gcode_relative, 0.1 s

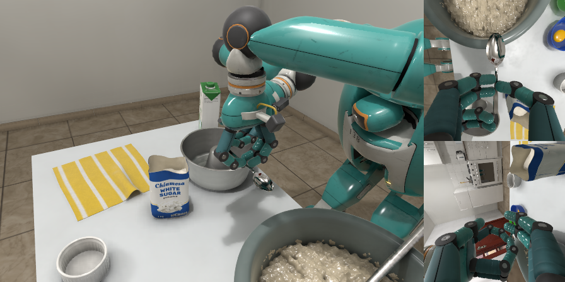R 560 -70 256, 93 19 -31, -32 5 -95, 33, tips 0 -26 145, 12 25 147, -12 24 146. L 563 3 218, -7 10 -99, 100 -3 -7, 0, tips 0 11 129, 12 -6 130, -12 -6 130. Camera 837 320 531, -44 -72 -54, -87 49 6

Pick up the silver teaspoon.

T1 G91 G1 X-3.2 Y5.6 Z-4.6 A-0.2 B0.6 C0.4 S33.7
T2 G91 G1 X4.3 Y0.0 Z2.4 A0.0 B-0.2 C3.3 S0.0
